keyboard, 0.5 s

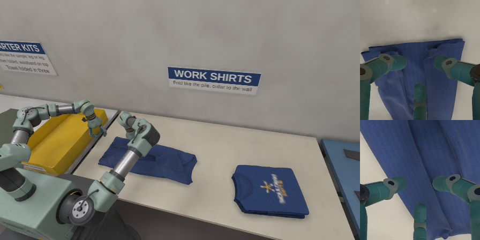R -321 917 822, 10 99 11, -93 13 -34, 39, tips 0 -28 145, 24 14 145, -24 14 145. L -595 903 903, 8 100 -2, -15 4 99, 41, tips 0 29 146, 25 -14 146, -25 -14 147. Base. Camera 1045, -3 66 75, 100 4 0

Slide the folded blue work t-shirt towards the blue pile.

R> a116 f7 s29 k2 e14 l3 z3 thumb 0 0 1 index 3 2 1 middle -2 1 1 L> d16 f12 w28 k1 q2 l4 x1
